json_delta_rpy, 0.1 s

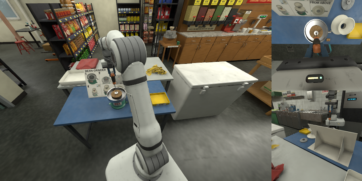R 623 -26 1150, -2 -2 -100, -26 -96 3, 24. Camera -4 110 1558, 64 -35 -68, -48 -88 0

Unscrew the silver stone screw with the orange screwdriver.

{"arm": {"position": {"x": -0.1, "y": 0.1, "z": 2.0}, "grip": 0.13}}
